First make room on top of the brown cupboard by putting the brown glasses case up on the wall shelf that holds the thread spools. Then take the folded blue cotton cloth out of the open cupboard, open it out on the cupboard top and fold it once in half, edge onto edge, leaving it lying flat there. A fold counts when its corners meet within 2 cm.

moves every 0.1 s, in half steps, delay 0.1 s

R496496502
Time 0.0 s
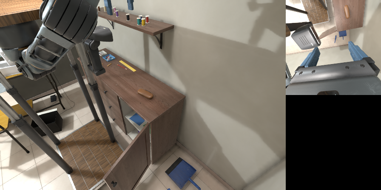C542 R476535420500600500578500563094e456519343

R505510506504502500500
R517528514512506503500
R532552523520510506500
R545570532530512508500
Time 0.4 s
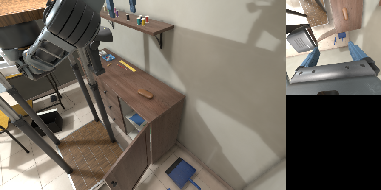C542 R480541423498600508580497560094e459525342

R552580536535514508500
R552580538536516508500
R551578538536516506500
R551574538535516504500
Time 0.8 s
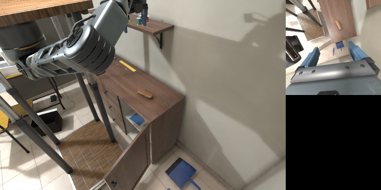C542 R492558430494594532586488549094e465544337

R550574537535518504500
R549572535537518503500
R549570535537518503500
R548568533537518503500
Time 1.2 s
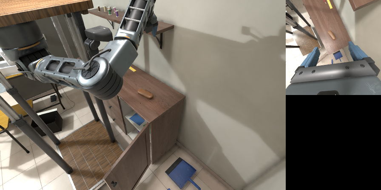C542 R503574438497583556592481534094e467564333

R546568534537518503500
R544566533536520501500
R544564533534520502500
R543562531534520502500
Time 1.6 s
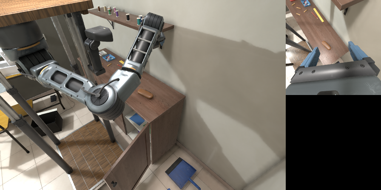C542 R513588444504567574596477516094e465586332

R542562529536520501500
R539560528536520501500
R537558529535520504500e471612522
R537558529535520504500
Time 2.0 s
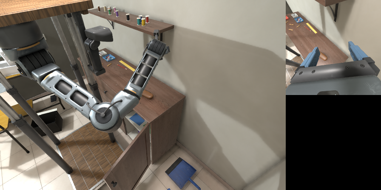C542 R522601450514547587597477497094e460608334

R535556528535520504500
R533554524533520505500
R531554525533520505500
R529552524533520505500
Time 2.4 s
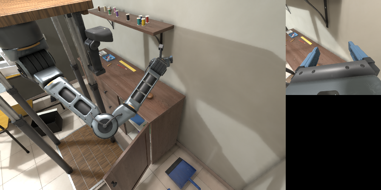C542 R530614456525525593596484478094e453628342

R528552522534520507500
R526550523532520507500
R524548524533520509500
R523546520534520511500
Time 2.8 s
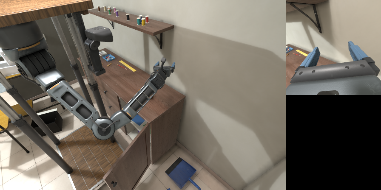C542 R536625461538504593593496463094e444644353

R520548519532520512500
R517546518532520512500
R514544520531518514500
R511544519532516518500
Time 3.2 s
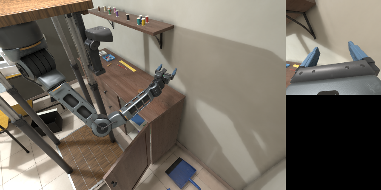C542 R540635465550488586586515452094e435655367

R507540516531516519500
R504540518530516522500
R500536515527514521500
R498534514524510520500
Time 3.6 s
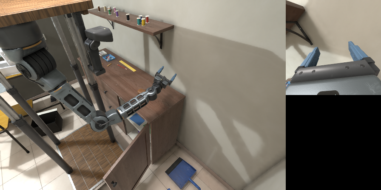C542 R542644468561479576577538449094e427662379

R496524511519508518500
R495518509514506516500
R494508505509504509500
R496500502
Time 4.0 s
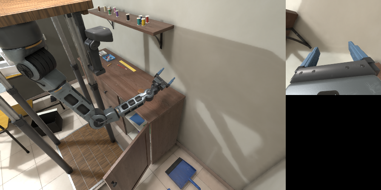C542 R541649470567478571570552451094e423664384

hold
hold
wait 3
R496492500
R496490500
